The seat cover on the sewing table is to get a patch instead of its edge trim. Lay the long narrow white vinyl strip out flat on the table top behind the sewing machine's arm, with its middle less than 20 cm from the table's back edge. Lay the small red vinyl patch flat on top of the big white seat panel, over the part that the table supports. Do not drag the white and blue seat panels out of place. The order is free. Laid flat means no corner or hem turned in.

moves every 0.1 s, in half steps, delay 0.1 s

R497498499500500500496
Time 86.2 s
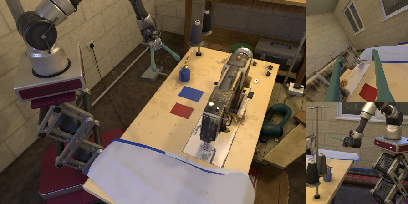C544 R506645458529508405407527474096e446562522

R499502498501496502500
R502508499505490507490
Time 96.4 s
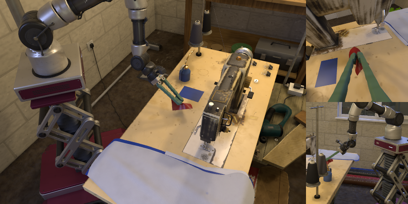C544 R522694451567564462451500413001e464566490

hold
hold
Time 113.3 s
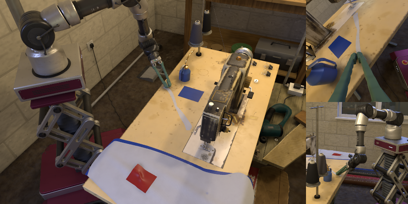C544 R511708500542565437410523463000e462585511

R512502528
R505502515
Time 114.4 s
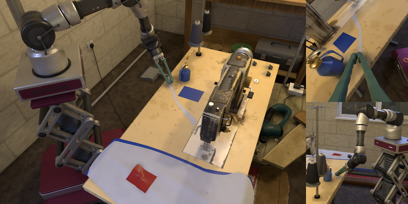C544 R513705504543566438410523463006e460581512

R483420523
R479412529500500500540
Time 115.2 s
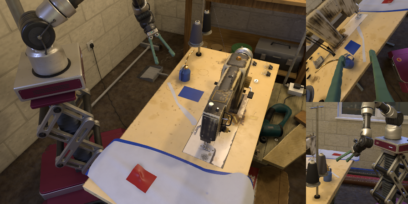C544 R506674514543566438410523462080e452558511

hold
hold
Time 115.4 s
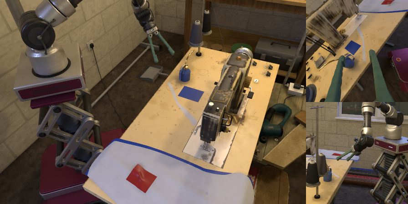C544 R506673514543565438410523463080e452559511

hold
hold
hold
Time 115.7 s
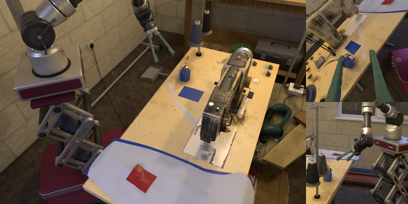C544 R506673514543565437410523463080e452559511

hold
R498498501
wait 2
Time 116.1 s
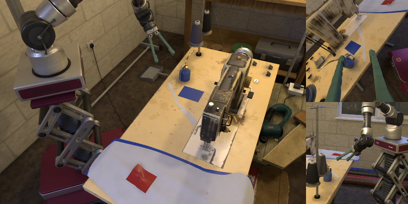C544 R506673514543565437410523463080e452559511

hold
hold
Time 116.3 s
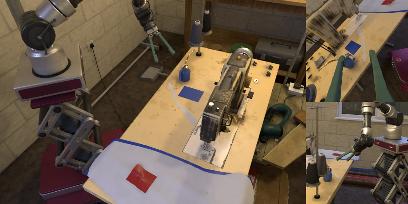C544 R506673514543565437410523463080e452559511

hold
hold
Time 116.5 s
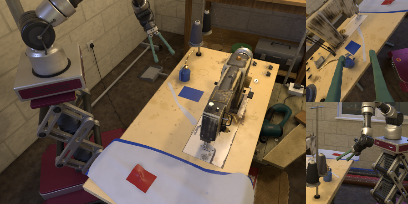C544 R506673514543565437410523463080e452559511

hold
hold
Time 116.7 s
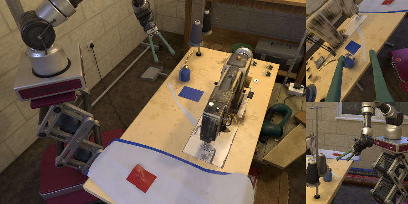C544 R506673514543565437410523463080e452559511

hold
hold
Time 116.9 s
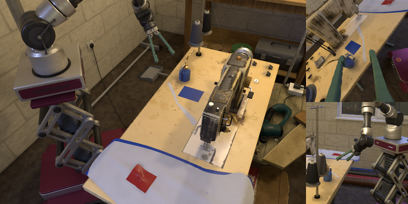C544 R506673514543565437410523463080e452559511

done
